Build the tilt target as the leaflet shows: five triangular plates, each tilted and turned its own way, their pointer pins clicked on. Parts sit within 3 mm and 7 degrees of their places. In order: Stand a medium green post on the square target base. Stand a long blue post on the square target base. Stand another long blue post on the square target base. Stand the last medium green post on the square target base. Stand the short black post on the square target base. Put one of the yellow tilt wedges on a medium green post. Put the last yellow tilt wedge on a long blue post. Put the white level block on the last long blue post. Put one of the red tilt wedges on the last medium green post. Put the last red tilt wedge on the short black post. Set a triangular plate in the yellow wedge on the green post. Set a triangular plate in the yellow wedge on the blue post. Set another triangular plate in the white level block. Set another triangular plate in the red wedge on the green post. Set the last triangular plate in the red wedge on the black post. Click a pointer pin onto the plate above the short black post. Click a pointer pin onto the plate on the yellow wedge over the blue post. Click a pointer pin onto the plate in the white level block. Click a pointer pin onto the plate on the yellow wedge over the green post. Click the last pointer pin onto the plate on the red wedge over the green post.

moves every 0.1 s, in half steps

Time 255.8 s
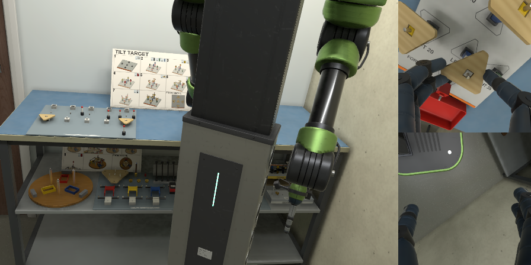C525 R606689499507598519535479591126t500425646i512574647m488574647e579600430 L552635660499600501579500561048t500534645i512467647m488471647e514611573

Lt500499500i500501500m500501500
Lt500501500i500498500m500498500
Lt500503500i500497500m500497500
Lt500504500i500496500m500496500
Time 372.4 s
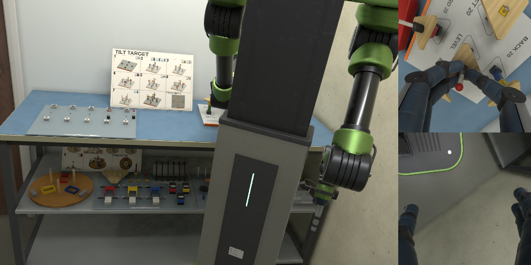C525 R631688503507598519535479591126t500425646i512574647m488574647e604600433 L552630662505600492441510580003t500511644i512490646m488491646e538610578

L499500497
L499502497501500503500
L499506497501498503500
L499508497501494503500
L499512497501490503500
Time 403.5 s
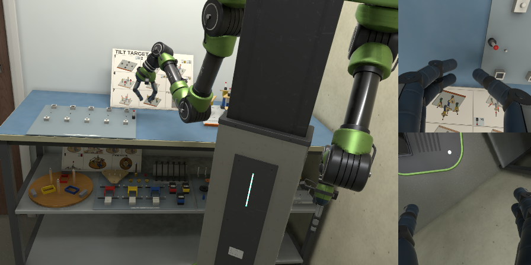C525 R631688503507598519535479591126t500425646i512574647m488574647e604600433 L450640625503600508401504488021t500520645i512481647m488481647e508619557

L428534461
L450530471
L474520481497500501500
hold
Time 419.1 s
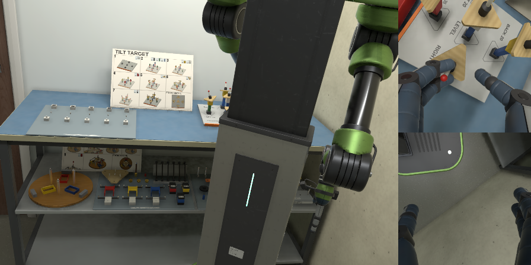C525 R631689503507598519535479591126t500425646i512574647m488574647e604599433 L577633669452587488448483584028t500523645i512478646m488478646e564592590

L488502497502500489500
L490504496502500494500
L490506496500500496500
L490508496
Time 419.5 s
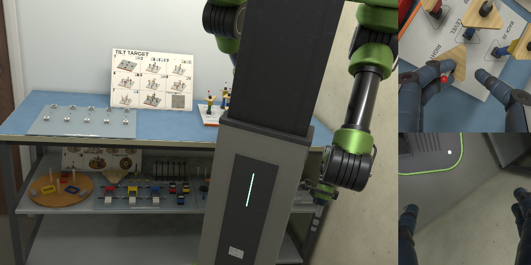C525 R631689503507598519535479591126t500425646i512574647m488574647e604599433 L576633668457590489447485584027t500523645i512479646m488479646e562594588

L489510498499500497500
Li500499501m500499501
L492510497
L498506496
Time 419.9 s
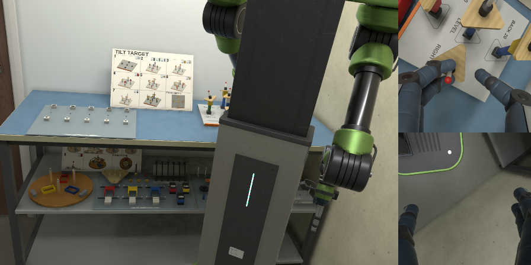C525 R631689503507598519535479591126t500425646i512574647m488574647e604600433 L576633669459590489447486584026t500523645i512480646m488480646e561595588

L498504496500500504500i500498501m500498502
L502502497499500509500
L506500499500500512500i500497501m500497502
L510500499499500513500i500497501
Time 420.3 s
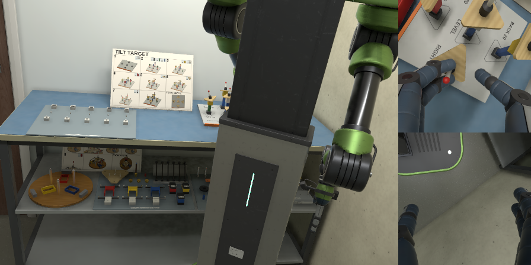C525 R631689503507598519535479591126t500425646i512574647m488574647e604600433 L576633668456589488447485584026t500523645i512480646m488480646e562593589

L512498500498500515500i500497501
L513498499499500516500
L511496498500500512500
L510498492500500507500i500499500
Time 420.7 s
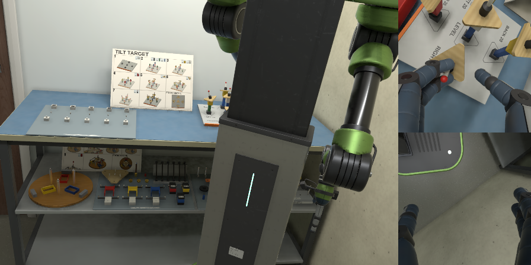C525 R631689503507598519535479591126t500425646i512574647m488574647e604600433 L578633669448584487449481584028t500523645i512477647m488477648e566589591

L506498490i500501500m500500499
L506502487m500501499
L506502487i500502499
L506502487
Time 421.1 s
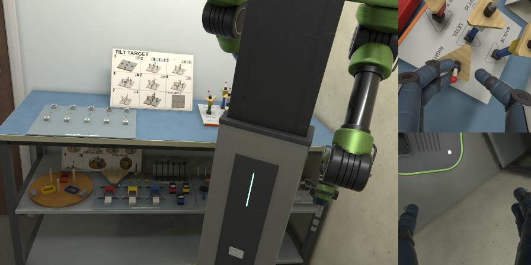C525 R631688503507598519535479591126t500425646i512574647m488574647e604599433 L579633667447584487449480584028t500523645i512478647m488478647e567589590

hold
hold
hold
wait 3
L497498501
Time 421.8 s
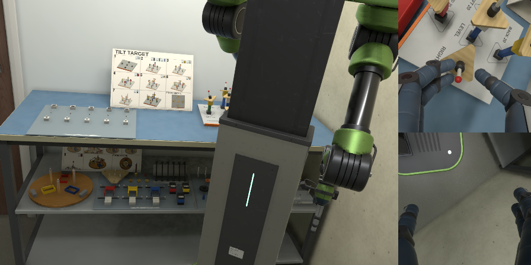C525 R631689503507598519535479591126t500425646i512574647m488574647e604599433 L580634666447584487449480584027t500523645i512479646m488478647e567590589

L496500502
L493500503
L492498505
L492496509
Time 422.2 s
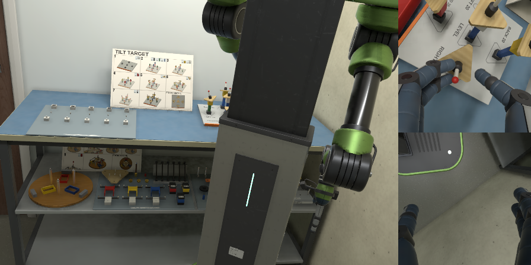C525 R631689503507598519535479591126t500425646i512574647m488574647e604599433 L579634667447584487449480584027t500523645i512479646m488478647e567589590

L492496509
L492496509
L494498506
L495498504
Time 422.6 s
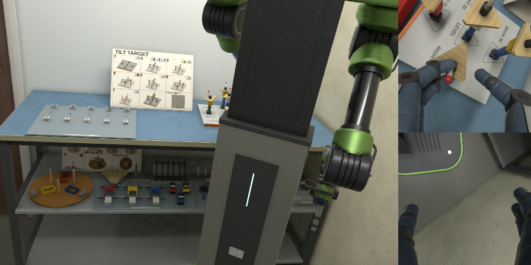C525 R631689503507598519535479591126t500425646i512574647m488574647e604599433 L579633669447584487449480584027t500523645i512479646m488478647e567588591

hold
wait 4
L497500498
L495500497501500498500
L489500498501500491500
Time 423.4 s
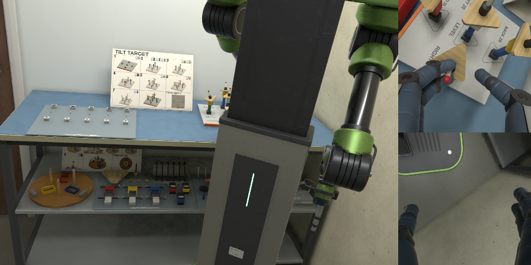C525 R631689503507598519535479591126t500425646i512574647m488574647e604599433 L578634669447584487449480584027t500523645i512479646m488478647e566589591

L486500496501500487500
L483498496502500485500
L486500496501500487500
L488504497502500489500i500499501
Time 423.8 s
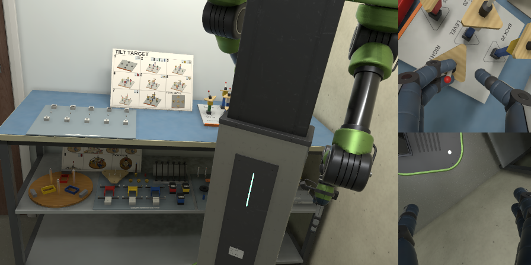C525 R631689503507598519535479591126t500425646i512574647m488574647e604599433 L576633669454588488448484584027t500523645i512479646m488478647e563593589

L488506497500500493500
L488508497500500496500i500498501
L488510497500500496500
L488512497
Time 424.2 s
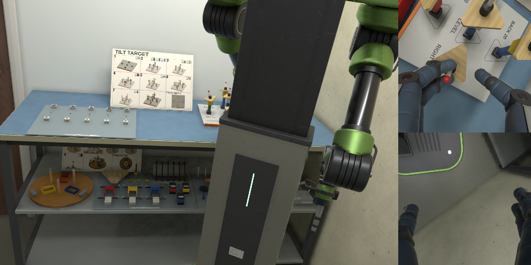C525 R631689503507598519535479591126t500425646i512574647m488574647e604600433 L576633668458590489447486583027t500523645i512479646m488479646e561594588

L488512497
hold
Li500497502
L492510497500500504500m500500501
L497506498500500507500
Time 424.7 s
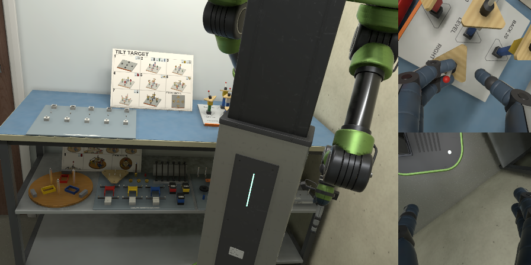C525 R631689503507598519535479591126t500425646i512574647m488574647e604600433 L576634668459591489447486583027t500523645i512479646m488478646e561594588

L501506498498502511500
L503504499499502513500m500500501
L507502500499500516500i500496501
L510500499500500514500i500496501m500500501
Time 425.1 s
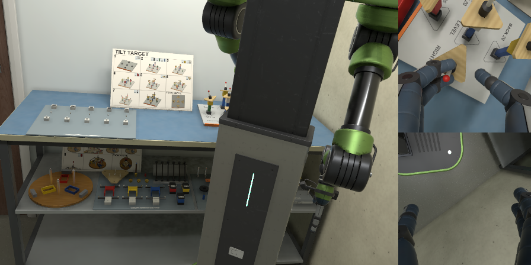C525 R631689503507598519535479591126t500425646i512574647m488574647e604600433 L577633669453587488448484584027t500523645i512479647m488478647e563592590

L511498498500500514500
L510498495
L508498491
L506500490501500503500i500501500
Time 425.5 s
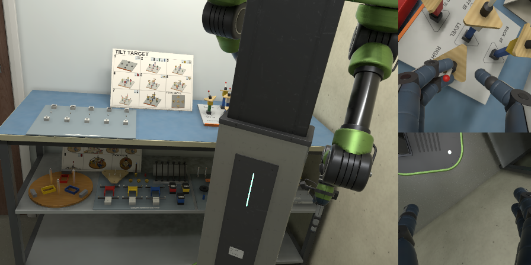C525 R631689503507598519535480591126t500425646i512574647m488574647e604600433 L578633668447584487449480584029t500523645i512476648m488478647e566589590

L506502487i500502499m500500499
L506502487
L505500489i500502499
hold
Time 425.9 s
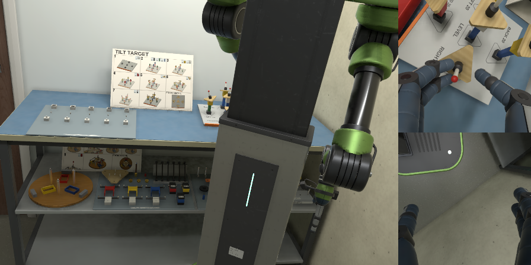C525 R631688503507598519535479591126t500425646i512574647m488574647e604599433 L580634666447584488449480584028t500523645i512478647m488478647e567590589

hold
hold
L506490499
L514478500
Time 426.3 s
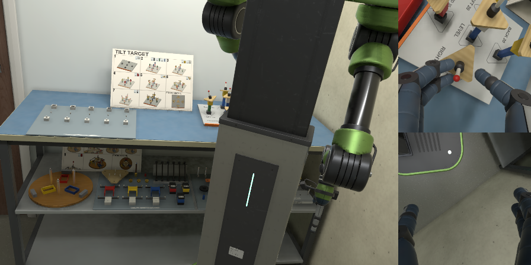C525 R631689503507598519535479591126t500425646i512574647m488574647e604599433 L580634666447584488449480584027t500523645i512478646m488478646e567590589

L528458501
L533442500501500498500t500505500i500496500m500495500
L519428489505502489500t500513500i500487500m500487500
L497420475511502479500t500521500i500479500m500479500
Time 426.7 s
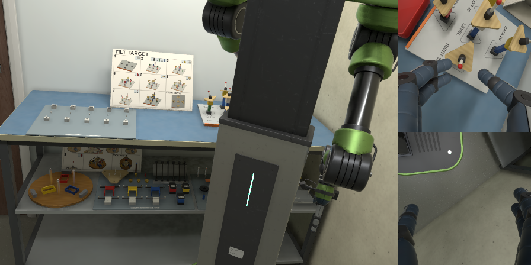C525 R631689503507598519535480591126t500425646i512574647m488574647e604599433 L585625666448585489449480584035t500527645i512475647m488474647e570587590

L471428460517504470500t500520500i500480500m500480500
L453440451519504467500t500513500
L439452447522504466500
L432462443522502466500
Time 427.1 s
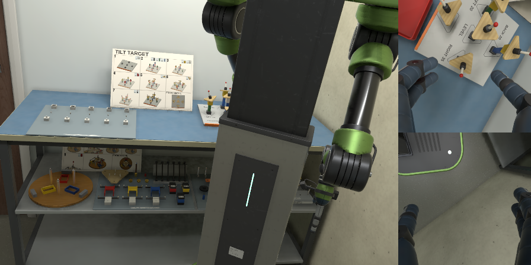C525 R631688503507598519535479591126t500425646i512574647m488574647e604599433 L578613658468595502447480582074t500546645i512456647m488455647e561600581

L428468442522502466500
L426472438520504465500
L424478437520504465500
L422482433520504465500
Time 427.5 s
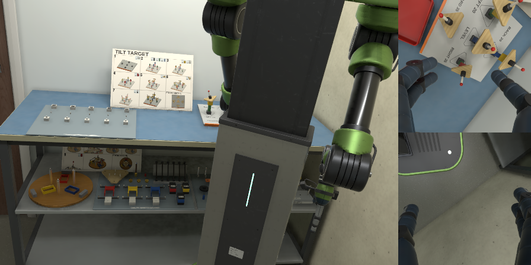C525 R631689503507598519535479591126t500425646i512574647m488574647e604600433 L566608648489598515445481581074t500546645i512455647m488455647e549611570

L425488436518502469500
L432490440517502473500
L444492450512502481500
L456492460506502490500
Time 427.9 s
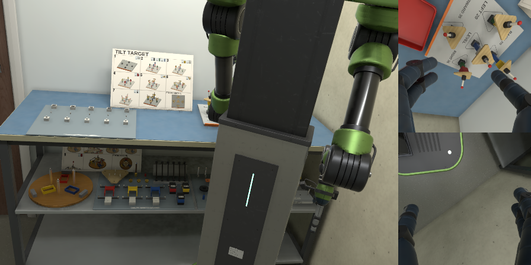C525 R631688503507598519535479591126t500425646i512574647m488574647e604600433 L555607638505597525443482580074t500546645i512455647m488455647e537619558

L475494477
L489496488
hold
hold
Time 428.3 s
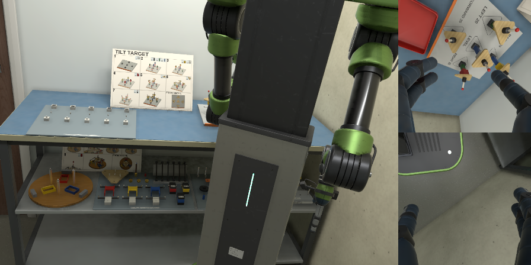C525 R631689503507598519535479591126t500425646i512574647m488574647e604600433 L553606636505597525443482580074t500546645i512455647m488455647e535620556

hold
hold
hold
hold
